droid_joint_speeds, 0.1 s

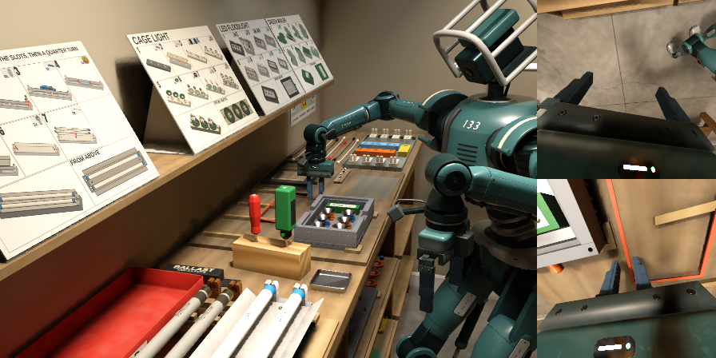R joints 88 83 -99 107 -94 79 -37, 385 -431 47, 1 0 -100, 87 -48 1, 24. L joints 71 80 -55 89 -94 107 -42, 406 517 183, -1 0 -100, -75 -66 0, 110. Torso joints 403. Base. Camera 854 1396 675, -16 -94 -29, -98 18 -2

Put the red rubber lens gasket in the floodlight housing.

[0.00, 0.00, 0.00, 0.00, 0.00, 0.00, 0.00, 0.79, 0.00, 0.00, 0.00, 0.00, 0.00, 0.00, 0.00, 0.00, 0.000, 0.000, 0.000, 0.00]
